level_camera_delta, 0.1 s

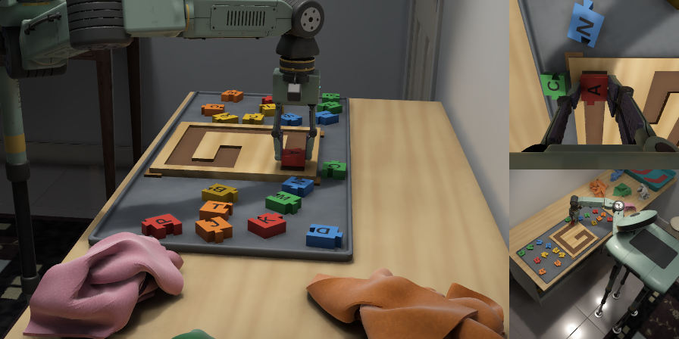R 79 460 1389, 0 100 0, -99 0 10, 42. Base. Camera 517, 0 34 94, 100 -1 0

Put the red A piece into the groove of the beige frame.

R499503499500500500491 B500500500
